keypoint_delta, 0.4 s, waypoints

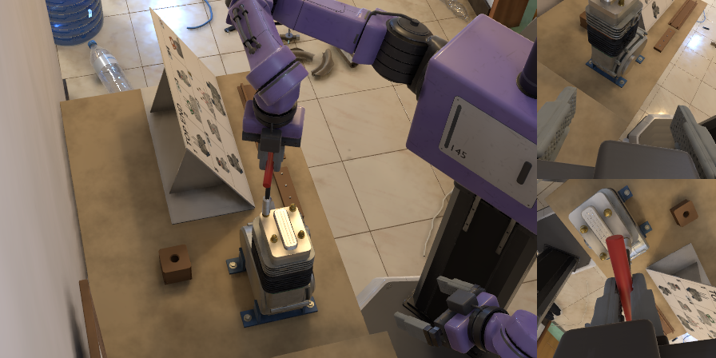R 56 1137 883, 0 100 0, -99 0 12, 13. L 313 1227 664, -53 59 61, 75 0 66, 94. Base. Camera 1592, 4 80 60, 100 -5 0

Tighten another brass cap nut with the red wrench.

R500496500495499502504499500 L500500500 B500500500
